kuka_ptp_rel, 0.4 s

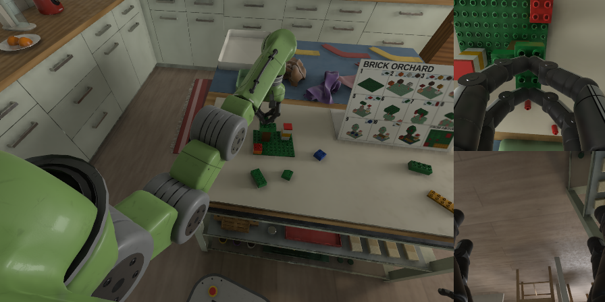R joints 52 -18 48 86 124 134 69, 307 -528 823, 3 -21 -98, 99 12 0, 126, tips 18 -74 147, 18 74 147, -18 74 147, -18 -74 147. L joints -7 47 48 12 52 -137 -12, 667 125 991, -1 0 -100, -33 94 0, 0, tips 19 4 146, 18 -7 147, -18 -6 146, -18 5 146. Torso joints 669. Base. Head 24 52. Camera 103 29 1508, 56 25 -79, 40 -92 0

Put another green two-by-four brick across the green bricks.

R: PTP_REL {A1 0.00, A2 0.02, A3 -0.07, A4 0.01, A5 0.05, A6 -0.08, A7 0.06}
L: PTP_REL {A1 -0.07, A2 0.34, A3 -0.23, A4 -0.13, A5 -0.02, A6 0.03, A7 0.05}
